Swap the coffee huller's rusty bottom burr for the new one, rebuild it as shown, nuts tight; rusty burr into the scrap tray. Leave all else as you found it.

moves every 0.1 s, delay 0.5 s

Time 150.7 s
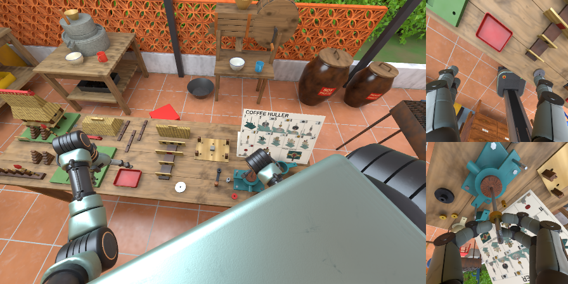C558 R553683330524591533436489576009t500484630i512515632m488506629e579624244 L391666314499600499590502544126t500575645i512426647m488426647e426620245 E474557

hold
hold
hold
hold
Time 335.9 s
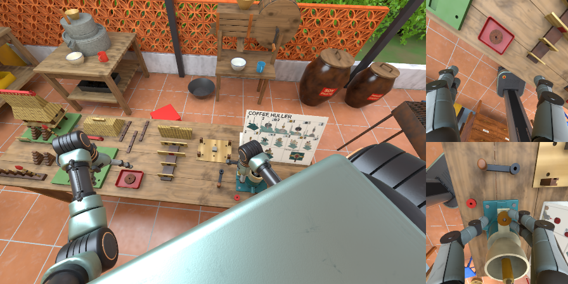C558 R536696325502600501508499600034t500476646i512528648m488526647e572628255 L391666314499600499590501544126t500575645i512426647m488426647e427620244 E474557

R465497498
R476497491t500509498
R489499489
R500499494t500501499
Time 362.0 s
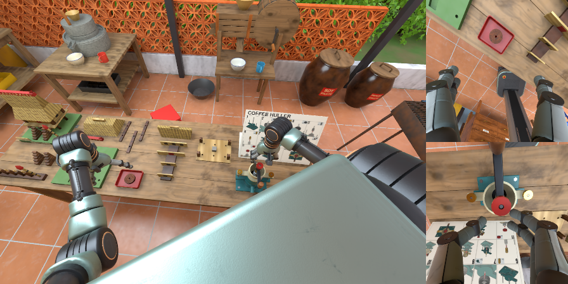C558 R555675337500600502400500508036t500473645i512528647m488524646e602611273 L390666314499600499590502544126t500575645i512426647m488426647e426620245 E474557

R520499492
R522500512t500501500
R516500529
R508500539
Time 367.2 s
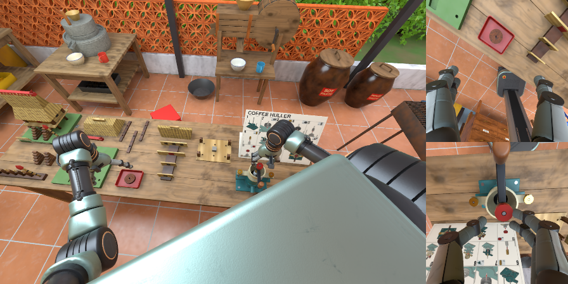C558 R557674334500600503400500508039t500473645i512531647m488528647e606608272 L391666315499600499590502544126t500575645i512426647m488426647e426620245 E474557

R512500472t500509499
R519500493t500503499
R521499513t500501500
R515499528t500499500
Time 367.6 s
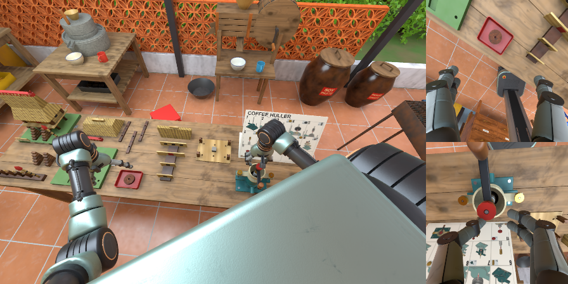C558 R550675331501600504400501508040t500468646i512526647m488525647e597616266 L391666314498600499590502544126t500575645i512426647m488426647e426620244 E474557

R508499538
R498500534m500488498
R490501525
R481501505i500492498m500498500
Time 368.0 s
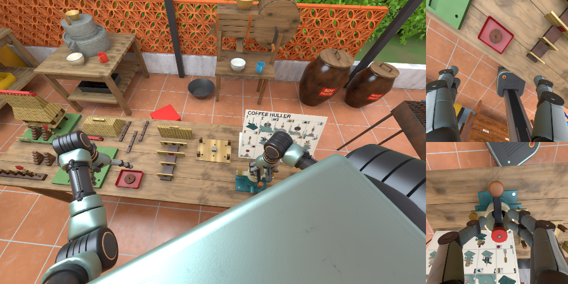C557 R555675322501600503400500509035t500474646i512526647m488526647e608607264 L391666315499600499590502544126t500575645i512426647m488426647e426620245 E474557

R477500485i500498499
R482498468
R492497461m500501500
R502498460t500507499
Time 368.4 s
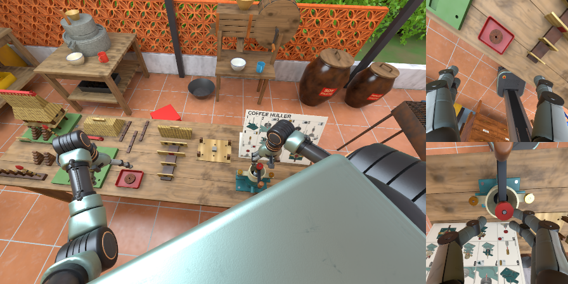C558 R558675334500600503400500508040t500473645i512532648m488528647e606608272 L391666315499600499590502544126t500575645i512426647m488426647e427620245 E474557

R511497473t500510498
R520499494t500504499
R523500513t500501500
R517500529
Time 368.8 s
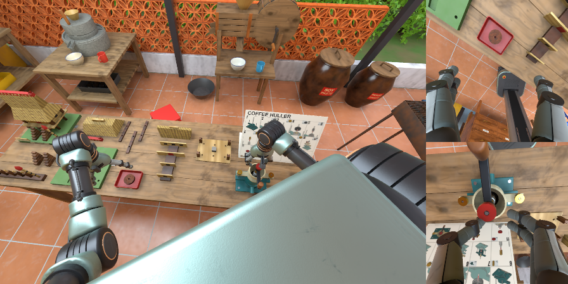C558 R550675331501600504400501508042t500467646i512525646m488526647e596616266 L391666314498600499590502544126t500575645i512426647m488426647e426620244 E474557

R508499538m500497500
R497499535t500499500m500488498
R488499528m500491499
R480500507i500493499m500498499
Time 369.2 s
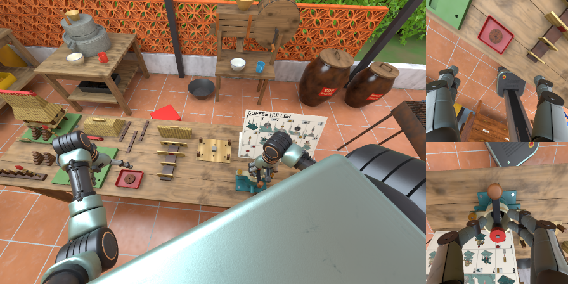C557 R554675322501600503400500509035t500474645i512526646m488526647e607608263 L391666315499600499590502544126t500575645i512426647m488426647e426620245 E474557

R478500487i500498500
R483498470m500501500
R493497461
R504499457t500505499
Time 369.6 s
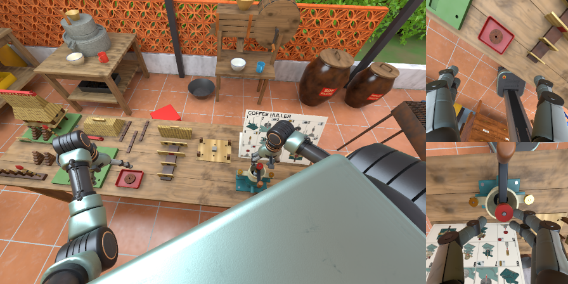C558 R558675334500600503400500508039t500473645i512531647m488528647e606608272 L391666315499600499590502544126t500575645i512426647m488426647e427620245 E474557

R512499463t500512498
R520499489
R522501512t500502500
R515502530t500500501
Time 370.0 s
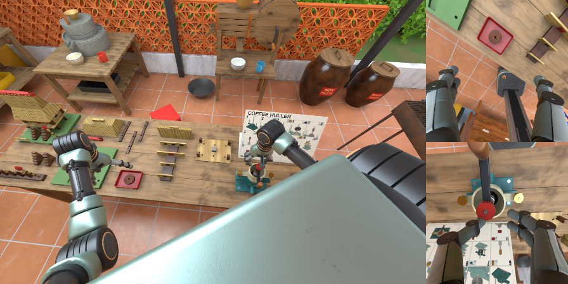C558 R549675332501600505400501508040t500468646i512526646m488525646e596616266 L391666314498600499590502544126t500575645i512426647m488426647e426620243 E474557

R506500539
R497499537t500499500m500489499
R489499529m500491499
R481500507m500498500
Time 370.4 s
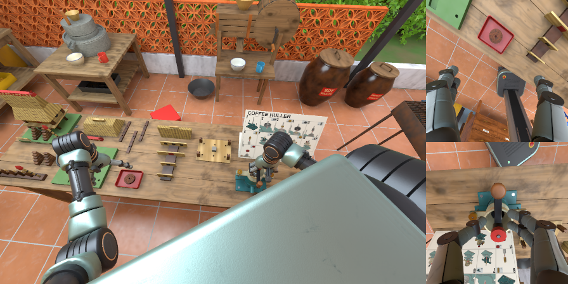C557 R555675322501600504400500508035t500473645i512526646m488526646e608607264 L390665315499600499590502544126t500575645i512426647m488426647e426621246 E474557

R478499487
R483499471
R493499463
R504500456
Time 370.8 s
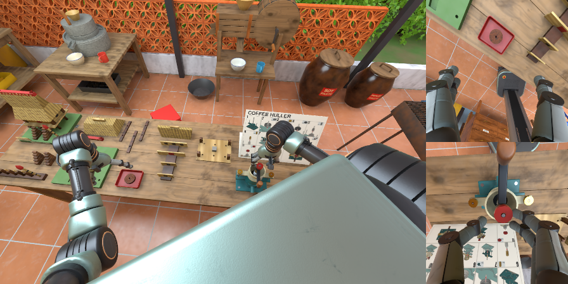C558 R557675334500600503400500508039t500473646i512531647m488528647e606608272 L391666315499600499590502544126t500575645i512426647m488426647e427620245 E474557

R512499453t500509499
R508495474t500510499
Rt500503500
R500501503t500499500
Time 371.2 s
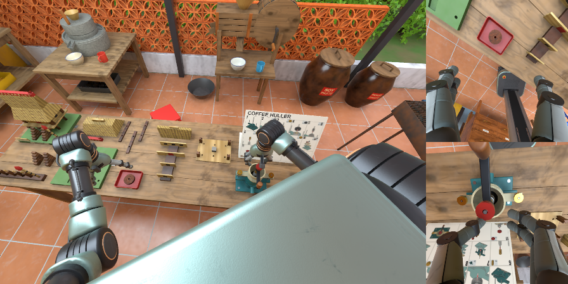C558 R549675332501600505400500508039t500469646i512526646m488525647e595617266 L391666314498600499590502544126t500575645i512426647m488426647e426620243 E474557

Rt500498500
Rt500499500
hold
hold
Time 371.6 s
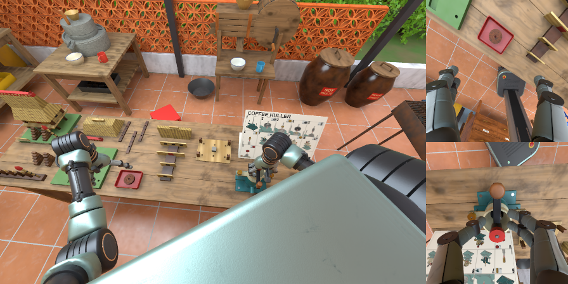C557 R552675320500600504400500508035t500473646i512526646m488525647e605610261 L390665314498600499590502544126t500575645i512426647m488426647e426621245 E474557

R501498495
hold
hold
hold
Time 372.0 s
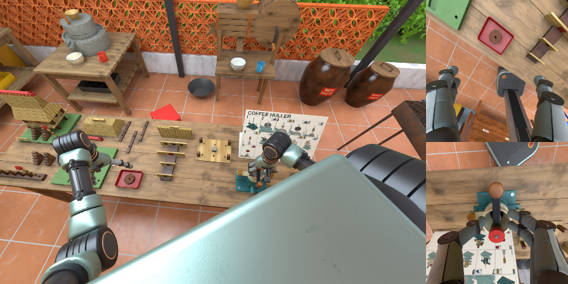C558 R553675320500600503400500509036t500473646i512526646m488525647e604610259 L390666314499600499590502544126t500575645i512426647m488426647e426620244 E474557

R510500509
R520499517
R517498528
R509498538
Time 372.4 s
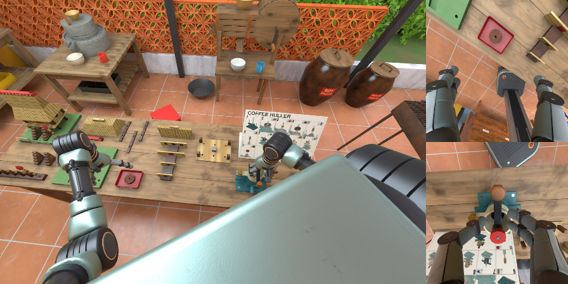C558 R553675320501600503400500509036t500473646i512526646m488525647e605609261 L391666315499600499590502544126t500575645i512426647m488426647e426620245 E474557

R498500537m500488498
R489500535m500490498
R481502510i500492499m500497500
R478500488i500498500m500501500
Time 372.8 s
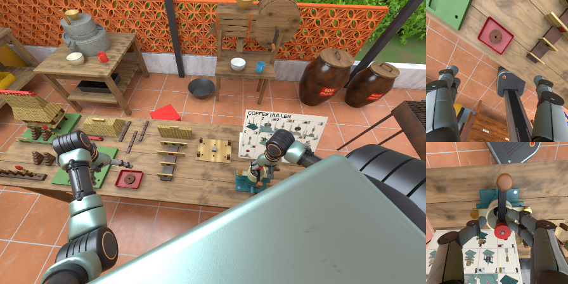C558 R557675323500600502400500508038t500473646i512526646m488531647e610605265 L391666314499600499590502544126t500575645i512426647m488426647e426620245 E474557

R485498469
R495497459m500501500
R506499459
R510501464t500509498
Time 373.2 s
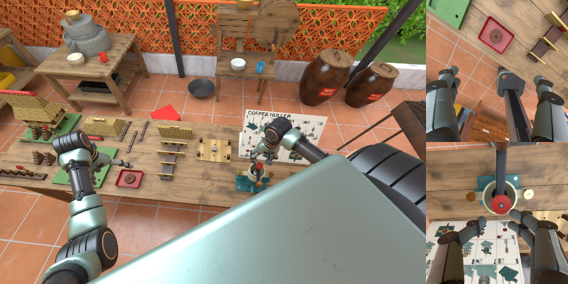C558 R556675337500600502400500508037t500473646i512528647m488525646e602611273 L390666315499600499590502544126t500575645i512426647m488426647e426620245 E474557

R508500482t500504499
R503500497t500501500
R501500512
R502499521
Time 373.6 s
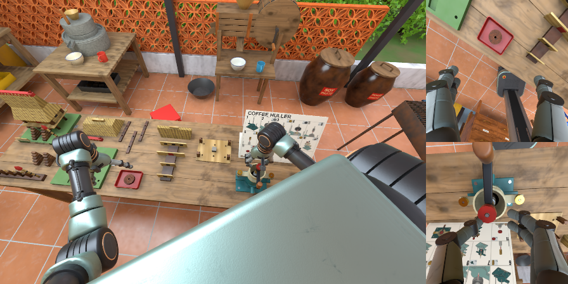C558 R550675328501600504400501508043t500465647i512526647m488526646e598615264 L391666314498600499590502544126t500575645i512426647m488426647e426620243 E474557

R503499520
R502498514
R501498505
hold
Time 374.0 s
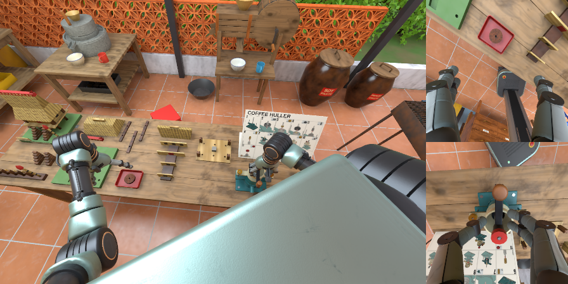C557 R553676321501600503400500509035t500473645i512526647m488526646e605609262 L390666315499600499590502544126t500575645i512426647m488426647e426620246 E474557

hold
R500499499
hold
hold
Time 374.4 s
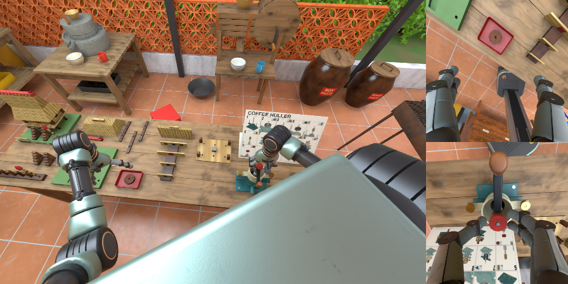C558 R554676328500600503400500509036t500473646i512526647m488526646e604610266 L390666314499600499590502544126t500575645i512426647m488426647e426620244 E474557

R500499499
R499500499
hold
R500499499
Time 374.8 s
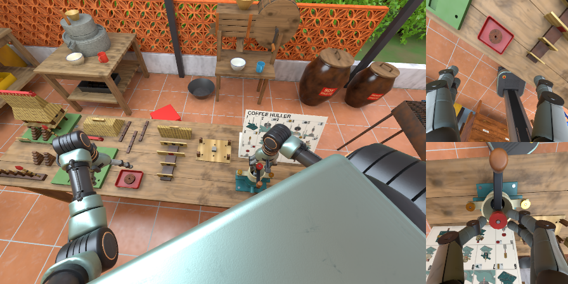C558 R554676329500600503400500509036t500473646i512526647m488526646e604610267 L391666314499600499590502544126t500575645i512426647m488426647e426620245 E474557

hold
hold
R500488499
R500477498t500496500i500504500m500504500
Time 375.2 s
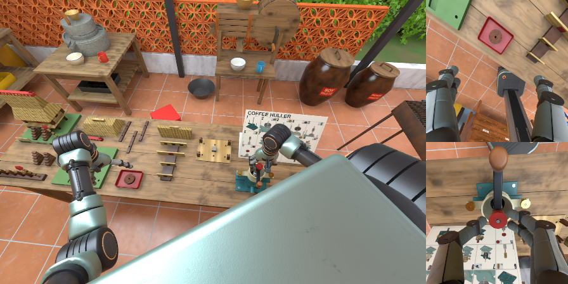C558 R554676329500600503400500509036t500473646i512526647m488526646e603611267 L390666314499600499590502544126t500575645i512426647m488426647e426620244 E474557

R499469492t500488500i500512500m500512500
R498468484i500512500
R497472477
R497476473
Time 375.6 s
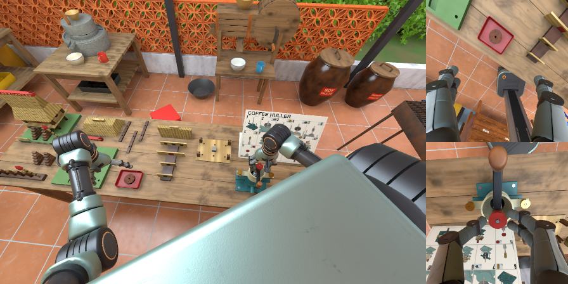C558 R554676329500600503400500509036t500473646i512526647m488526646e603611267 L390666314499600499590502544126t500575645i512426647m488426647e426620244 E474557

R498483476
R498490483
R499495492
hold
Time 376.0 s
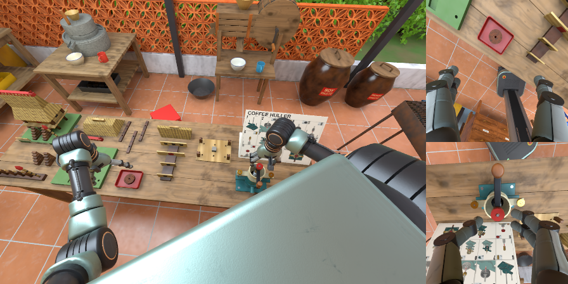C558 R554664326501600503400500509053t500464646i512534647m488534647e612601272 L390666314499600499590502544126t500575645i512426647m488426647e426620244 E474557

R500499499
hold
hold
hold
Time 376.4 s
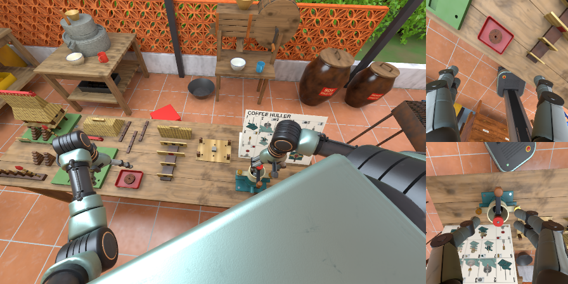C558 R553657317501600503400500509059t500461646i512538647m488537646e620588277 L390666314499600499590502544126t500575645i512426647m488426647e426620245 E474557

hold
hold
hold
hold
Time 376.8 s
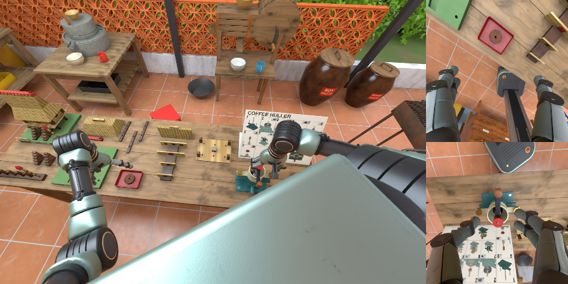C558 R553657316500600503400500509059t500461646i512538647m488537646e620586278 L390666314499600499590502544126t500575645i512426647m488426647e426620244 E474557

hold
hold
hold
hold
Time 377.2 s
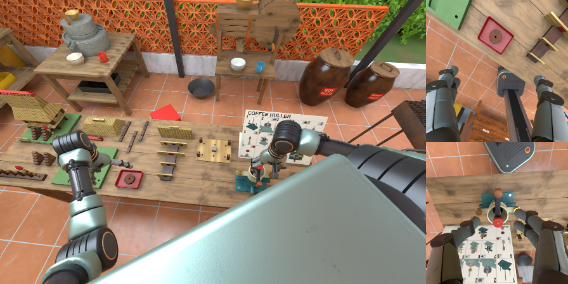C558 R553657316500600503400500509059t500461646i512538647m488537646e620587278 L390666314499600499590502544126t500575645i512426647m488426647e426620244 E474557

hold
hold
hold
hold
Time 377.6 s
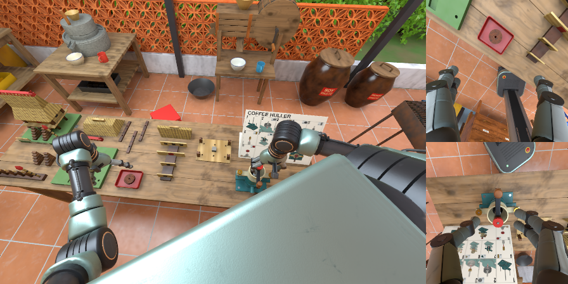C558 R553657316500600503400500509059t500461646i512538647m488537646e620587278 L390666314499600499590502544126t500575645i512426647m488426647e426620244 E474557

done
